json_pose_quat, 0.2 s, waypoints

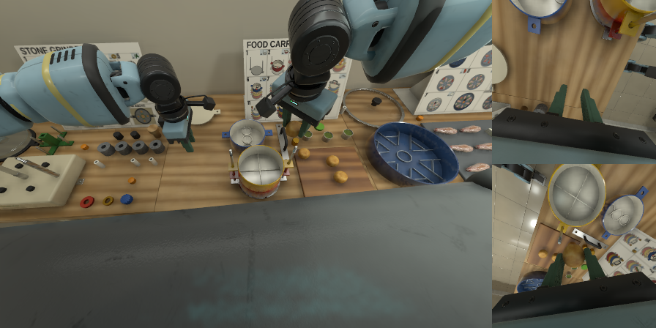R 419 -155 245, 12 -15 -98, 77 64 0, 38. L 470 133 147, 0 0 -100, -100 5 0, 27. Base. Head -6 60. Camera 150 -7 553, 49 -5 -87, -10 -99 0
{"right": {"position": [0.419, -0.155, 0.245], "rotation": [0.089, 0.421, 0.902, -0.041], "gripper": 0.038}, "left": {"position": [0.470, 0.133, 0.147], "rotation": [0.001, -0.690, 0.724, 0.000], "gripper": 0.027}, "base": [0.000, 0.000, 0.000], "head": [-0.101, 1.051]}

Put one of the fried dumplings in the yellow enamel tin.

{"right": {"position": [0.420, -0.117, 0.230], "rotation": [0.088, 0.421, 0.902, -0.039], "gripper": 0.037}, "head": [-0.099, 1.050]}
